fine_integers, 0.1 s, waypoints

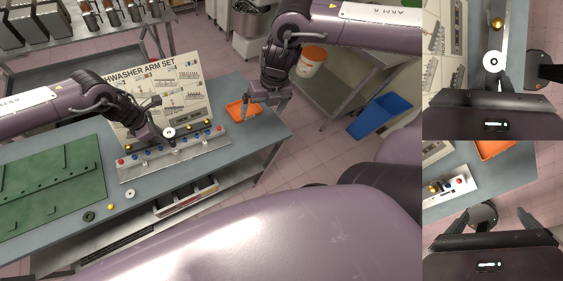R 419 -332 1022, -1 0 -100, -26 -97 0, 110. L 518 -4 932, 0 -37 -93, -100 0 0, 31. Base. Camera 121 -29 1477, 49 -21 -85, -39 -92 0
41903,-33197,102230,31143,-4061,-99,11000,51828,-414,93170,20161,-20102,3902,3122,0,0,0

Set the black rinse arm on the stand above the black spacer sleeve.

41868,-33247,102233,31185,-3928,-52,11000,51832,-400,91791,20157,-20077,3953,3,10,-4,-3
